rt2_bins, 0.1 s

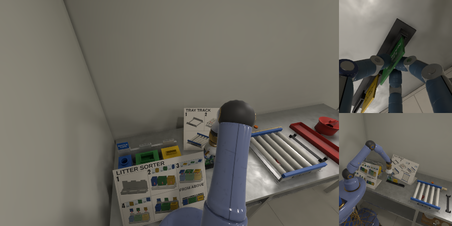R 464 -225 74, 0 0 -100, 100 1 0, 7, tips 0 -15 146, 4 4 146, -13 7 145. Base. Camera 24 131 828, 77 -18 -61, -23 -97 0

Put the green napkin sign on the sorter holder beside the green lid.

0 128 128 130 128 128 128 235 128 133 124 122 125 121 134 125 122 128 128 128
